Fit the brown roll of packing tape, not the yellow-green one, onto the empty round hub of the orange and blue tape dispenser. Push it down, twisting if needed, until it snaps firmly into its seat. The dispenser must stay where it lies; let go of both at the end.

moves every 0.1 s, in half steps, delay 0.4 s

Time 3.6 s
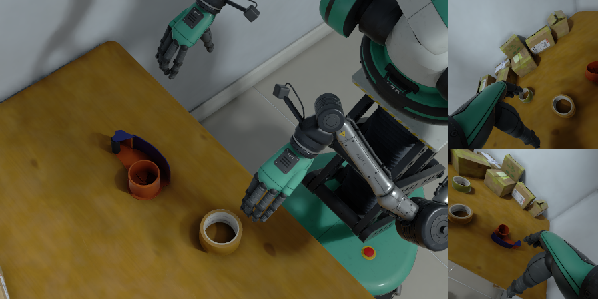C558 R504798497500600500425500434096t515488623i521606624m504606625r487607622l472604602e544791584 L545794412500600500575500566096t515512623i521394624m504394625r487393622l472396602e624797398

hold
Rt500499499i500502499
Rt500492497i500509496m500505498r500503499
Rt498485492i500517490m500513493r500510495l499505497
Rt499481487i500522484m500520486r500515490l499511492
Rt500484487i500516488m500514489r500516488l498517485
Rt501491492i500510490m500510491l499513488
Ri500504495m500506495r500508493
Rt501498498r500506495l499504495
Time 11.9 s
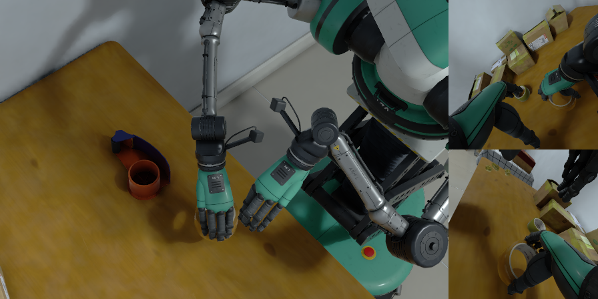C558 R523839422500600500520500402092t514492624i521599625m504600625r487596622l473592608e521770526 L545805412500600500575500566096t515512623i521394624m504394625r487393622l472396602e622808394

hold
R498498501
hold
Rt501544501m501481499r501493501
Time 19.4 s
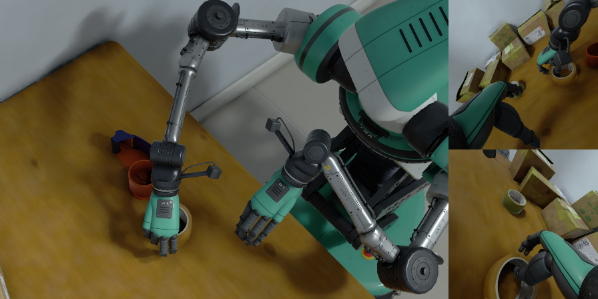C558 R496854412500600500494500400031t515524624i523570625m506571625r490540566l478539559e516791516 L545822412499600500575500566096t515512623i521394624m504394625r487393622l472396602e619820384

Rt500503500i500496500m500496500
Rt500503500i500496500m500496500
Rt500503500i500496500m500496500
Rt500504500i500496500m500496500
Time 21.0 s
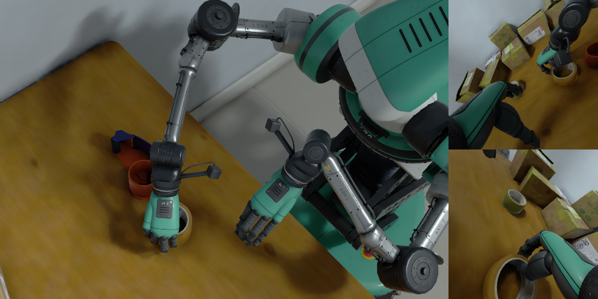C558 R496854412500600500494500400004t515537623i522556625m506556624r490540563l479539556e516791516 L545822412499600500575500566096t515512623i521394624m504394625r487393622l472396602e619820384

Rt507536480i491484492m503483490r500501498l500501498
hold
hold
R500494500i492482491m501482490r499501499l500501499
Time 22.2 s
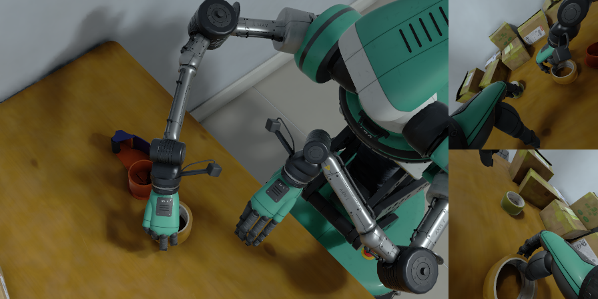C558 R496851412500600500494500400004t515537623i523556626m505556624r490542557l478542551e516789517 L545822412499600500575500566096t515512623i521394624m504394625r487393622l472396602e619820384

R497468505t504536481i499477489m501487493r500501499
R498472507502500499500
R498476507
R496480507t503536481m504487492
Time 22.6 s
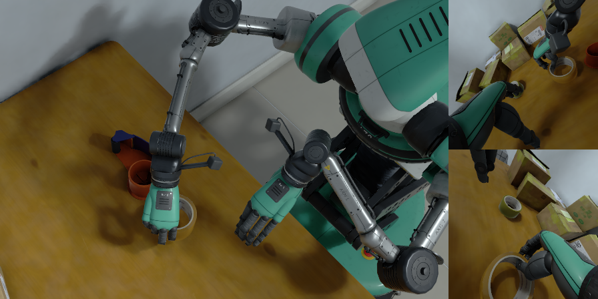C558 R496844413500600500494500400004t517536624i520557626m504553624r490542556l478542551e517787518 L545822412499600500575500566096t515512623i521394624m504394625r487393622l472396602e619820384

R496482507
R498486507
R499490504t502536481
R499494504
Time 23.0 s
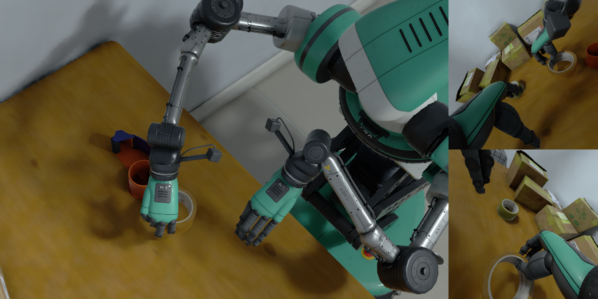C558 R495838414500600500494500400003t516536624i521557626m501552623r490543556l478542551e517785519 L545822412499600500575500566096t515512623i521394624m504394625r487393622l472396602e619820384

hold
R501496502t501536481i498477488m502487493
hold
hold
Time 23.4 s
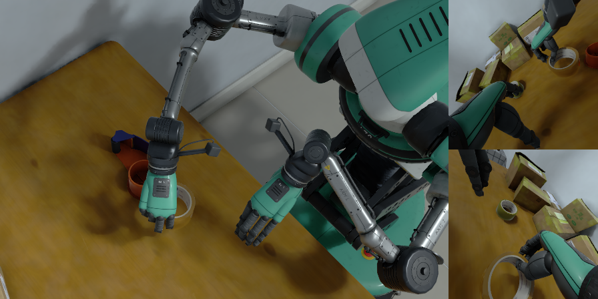C558 R494836415500600500494500400004t516536624i521557626m503553624r490543556l478542551e517784520 L545822412499600500575500566096t515512623i521394624m504394625r487393622l472396602e619820384

Rt502536481i496479489m504485491
hold
R499498502
R497498505
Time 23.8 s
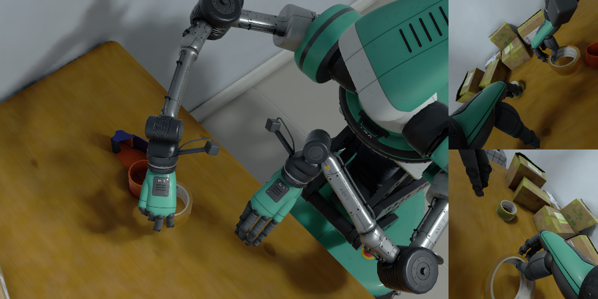C558 R494835416500600500494500400004t514536624i523555625m501554624r490543556l478542551e517784520 L545822412499600500575500566096t515512623i521394624m504394625r487393622l472396602e619820384

R496498509500498500500
R496498514500496500500
R490496517502494499500
R489496522502492499500
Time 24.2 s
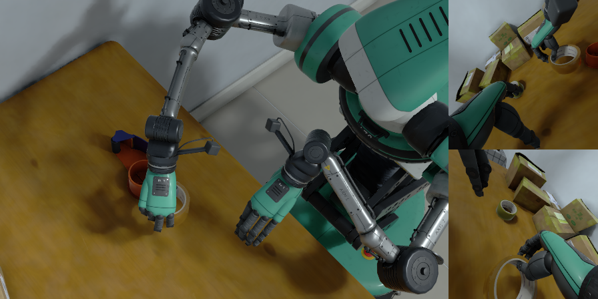C558 R494835416500600500494500400004t513536624i522555625m502555625r490543556l478542551e517784520 L545822412499600500575500566096t515512623i521394624m504394625r487393622l472396602e619820384

R488498524501492498500
R487498527501492498500
R485496529502492499500
R484496532500492500500
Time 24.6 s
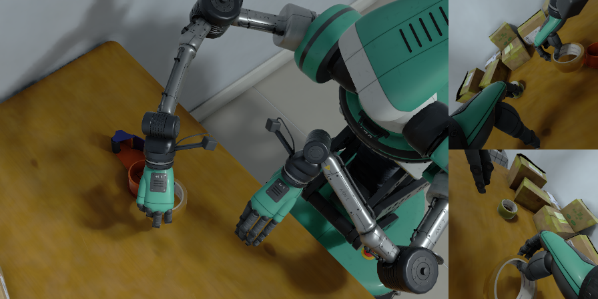C558 R492835419500600501498501400004t513536624i522555625m503555625r490543556l478542551e517786523 L545822412499600500575500566096t515512623i521394624m504394625r487393622l472396602e619820384

R484498532501490498500
R484500532501490498500
R485502529502490499500
R485502529502492499500
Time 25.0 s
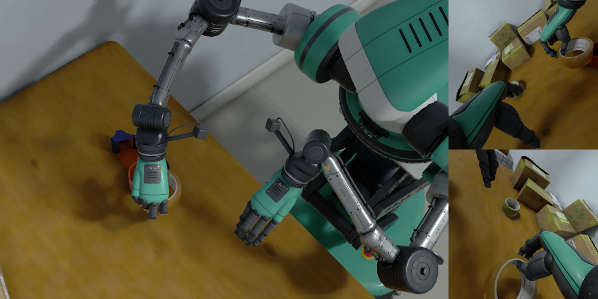C558 R489835425501600501504501400004t513536624i522555625m502555625r490543556l478542551e516787526 L545822412499600500575500566096t515512623i521394624m504394625r487393622l472396602e619820384

R485502529501492498500
R485502529501492498500
R486504525502492499500
R489504522502494499500
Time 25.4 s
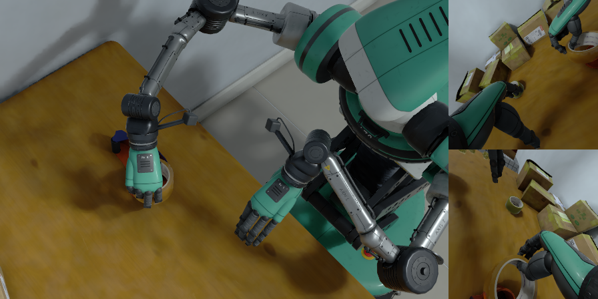C558 R486835431502600502510502401004t513536624i522555625m502555625r490543556l478542551e516789529 L545822412499600500575500566096t515512623i521394624m504394625r487393622l472396602e619820384

R493502519502494499500
R495500518502494499500
R495500512
R496500507500498500500
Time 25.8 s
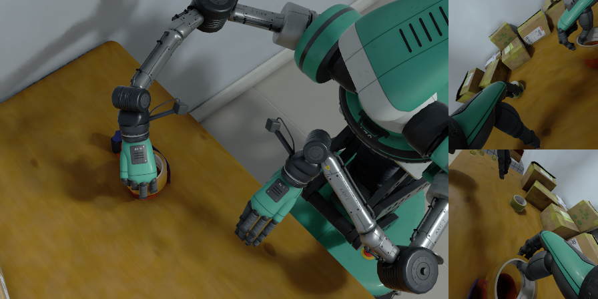C558 R482836437503600503517502401004t513536624i522555625m502555625r490543556l478542551e515791532 L545822412499600500575500566096t515512623i521394624m504394625r487393622l472396602e619820384

hold
hold
hold
hold
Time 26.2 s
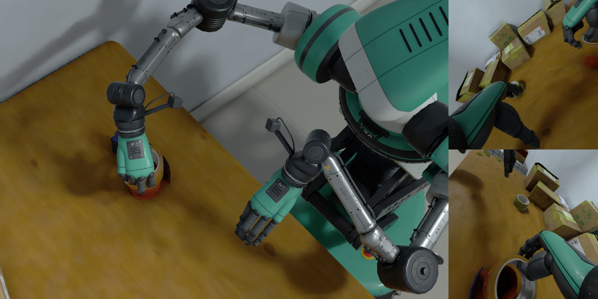C558 R481837440503600504520503402004t513536624i522555625m502555625r490543556l478542551e515792532 L545822412499600500575500566096t515512623i521394624m504394625r487393622l472396602e619820384

hold
hold
R502496501
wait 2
Rt503536481m502483490
hold
R500500500m501484491
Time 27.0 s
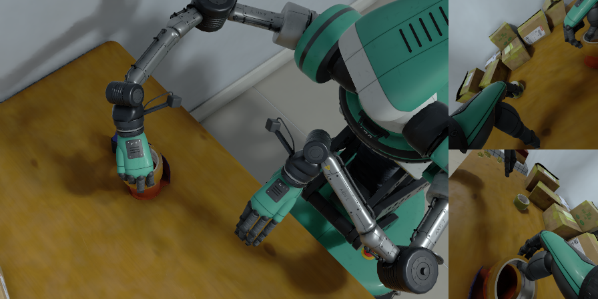C558 R481837440503600503520503402004t513536624i522555625m502555625r490543556l478542551e515791533 L545822412499600500575500566096t515512623i521394624m504394625r487393622l472396602e619820384

R502502501501500502500m498486493
R506506500
R507506502m500482490
R505506503501500502500
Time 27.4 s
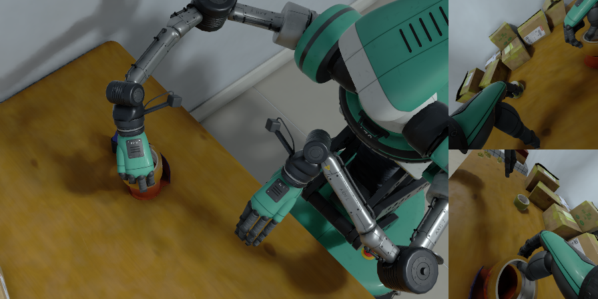C558 R481837441503600503520503402004t513536624i522554625m507556625r490543556l478542551e515792533 L545822412499600500575500566096t515512623i521394624m504394625r487393622l472396602e619820384

R502504501
Rt507535482i497481491
hold
hold
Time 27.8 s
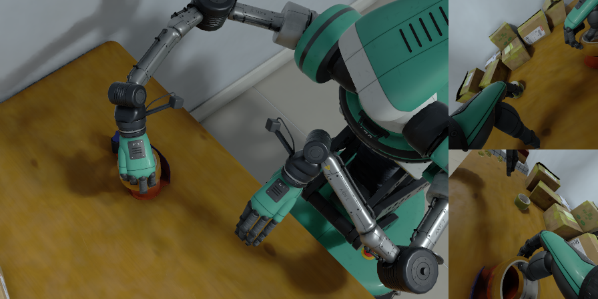C558 R482838441503600504520503402004t510536623i522554624m505557625r490543556l478542551e515792534 L545822412499600500575500566096t515512623i521394624m504394625r487393622l472396602e619820384

Rt507530486i495485492m499486493
Rt506526488i495487493m499488494
R502496499t506523491i494488494m500490495
Rt507522492i495490495m500489495
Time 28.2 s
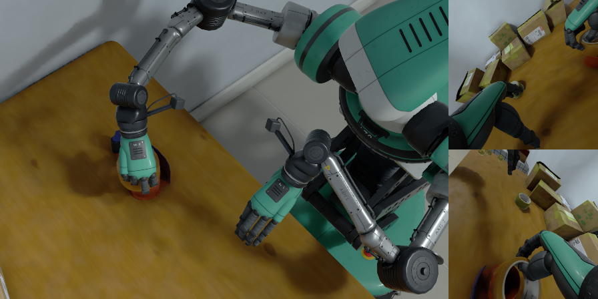C558 R482839441502600504520503402004t511536623i524552624m506557625r490543556l478542551e515792534 L545822412499600500575500566096t515512623i521394624m504394625r487393622l472396602e619820384

Rt508520493i499492497m500491496
Rt508520493m499492497
Rt507519493m499493497
Ri499492496
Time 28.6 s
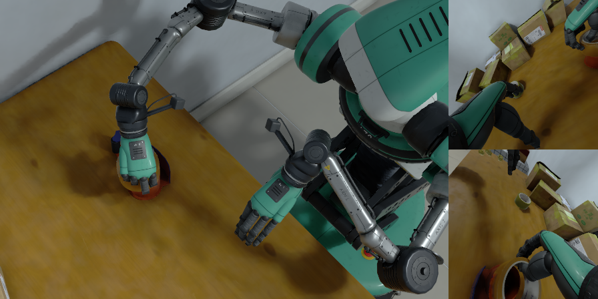C558 R482839441502600504520503402005t510535623i522552624m507557625r490543556l478542551e515792534 L545822412499600500575500566096t515512623i521394624m504394625r487393622l472396602e619820384

Rt506518494m499494497
R503498503t506517494
R505498505
R507498504
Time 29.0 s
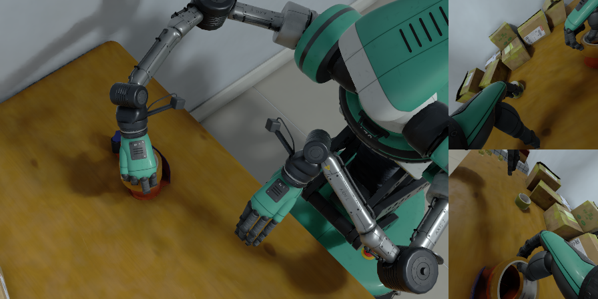C558 R482839441502600504520503402005t512535624i523554625m507557625r490543556l478542551e515792534 L545822412499600500575500566096t515512623i521394624m504394625r487393622l472396602e619820384

R508498506
R508498506
R505498505
hold
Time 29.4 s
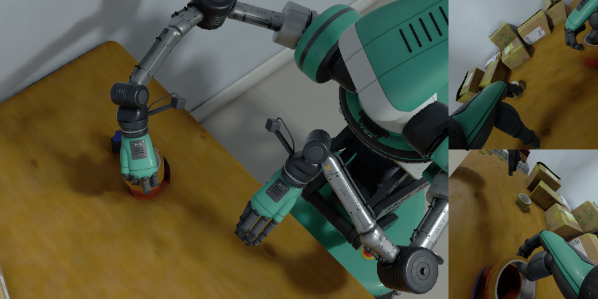C558 R483839441502600504520503402006t514535624i524554625m506556625r490543556l478542551e515792535 L545822412499600500575500566096t515512623i521394624m504394625r487393622l472396602e619820384

hold
hold
R502498499
R501498498t506517494i498491497m500495498
